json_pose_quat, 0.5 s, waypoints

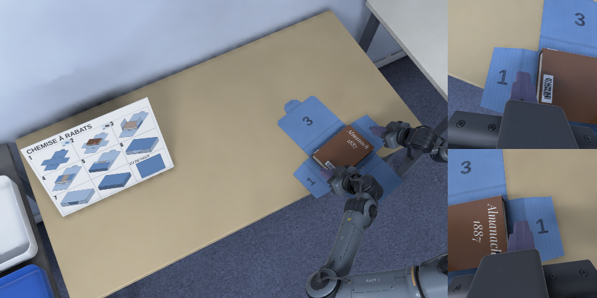R 546 -56 66, 70 12 -71, 18 -98 0, 0. L 501 199 64, 70 13 -71, 18 -98 0, 0. Base. Camera 157 794 1520, 37 -21 -90, -49 -87 0
{"right": {"position": [0.546, -0.056, 0.066], "rotation": [0.032, -0.920, -0.083, -0.381], "gripper": 0.000}, "left": {"position": [0.501, 0.199, 0.064], "rotation": [0.033, -0.920, -0.085, -0.382], "gripper": 0.000}, "base": [0.000, 0.000, 0.000]}

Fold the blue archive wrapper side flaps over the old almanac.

{"right": {"position": [0.590, -0.098, 0.053], "rotation": [0.020, -0.970, -0.083, -0.228]}, "left": {"position": [0.531, 0.253, 0.054], "rotation": [0.024, -0.968, -0.087, -0.234]}}
